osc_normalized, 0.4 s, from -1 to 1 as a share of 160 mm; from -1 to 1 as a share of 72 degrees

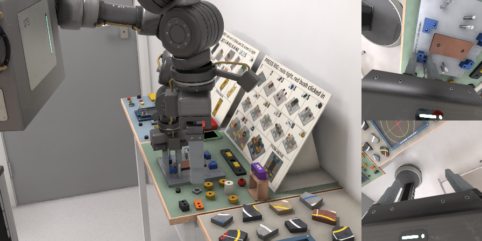R 488 -385 343, 0 0 -100, 0 -100 0, 110. L 411 152 35, 0 0 -100, 97 26 0, 23. Base. Camera 495 -1078 699, -4 92 -39, 100 2 -5

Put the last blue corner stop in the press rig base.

[0.000, 0.000, 0.000, 0.000, 0.000, 0.000, -1.00, 0.002, 0.000, -0.045, 0.000, 0.000, 0.000, 1.00, 0.000, 0.000, 0.000]
